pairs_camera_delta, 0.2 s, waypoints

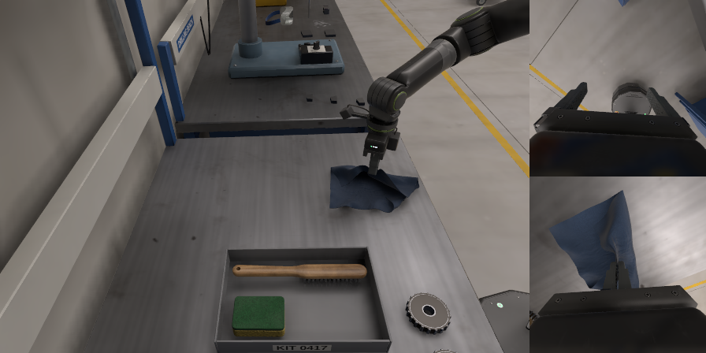R 281 -21 921, 6 76 65, 43 -60 67, 2. L 624 455 269, 6 76 65, -69 -44 57, 110. Camera 1547, -5 -76 -65

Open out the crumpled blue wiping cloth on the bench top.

R: position x=+0 y=+0 z=+0 grip=-2 | L: position x=+0 y=+0 z=+0 rotation rx=+0.0 ry=-0.1 rz=+0.1
